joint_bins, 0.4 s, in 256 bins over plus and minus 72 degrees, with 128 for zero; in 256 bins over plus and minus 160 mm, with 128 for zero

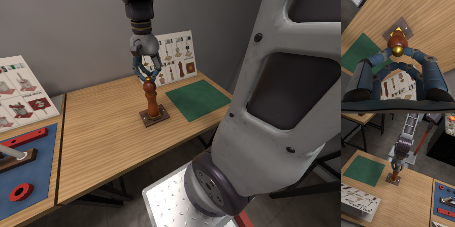R joints -4 2 114 0 63 -49, 710 29 232, 0 0 -100, 60 80 0, 19, tips 18 -18 147, 18 18 146, -18 6 142, -18 -6 142. Torso joints 355. Camera 299 153 483, 57 -31 -76, -48 -88 0

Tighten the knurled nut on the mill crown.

129 127 129 128 128 157 10 128 128 128 128 128 128 128 128 128 128 128 128 128
